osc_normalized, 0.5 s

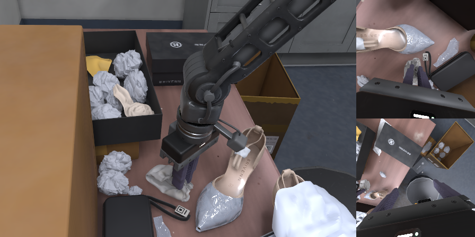R 462 22 376, 0 0 -100, 0 -100 0, 110. L 412 513 56, 5 -1 -100, 17 99 -1, 14. Camera 220 899 600, 37 -65 -66, -82 -57 10

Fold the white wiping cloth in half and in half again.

[0.000, 0.000, 0.000, 0.000, 0.000, 0.000, -1.00, -0.015, 0.062, 0.141, -0.093, -0.251, -0.376, 0.75]
